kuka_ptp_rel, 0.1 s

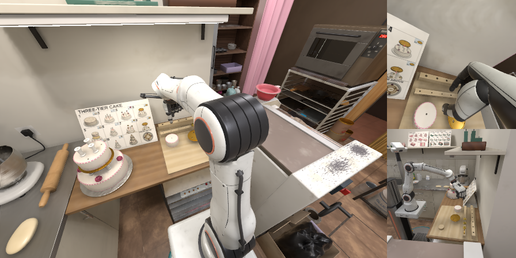R joints -6 10 97 -39 51 31, 688 23 1111, -1 1 -100, 91 -41 -1, 24, tips 21 35 177, 21 98 178, 9 62 105, -14 57 94, -30 56 85. Torso joints 525. Base. Camera 20 127 1599, 70 -26 -66, -35 -94 0

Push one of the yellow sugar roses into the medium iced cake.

PTP_REL {A1 2.58, A2 1.14, A3 -0.14, A4 2.75, A5 -2.81, A6 -3.21}
GRIP(25.0)
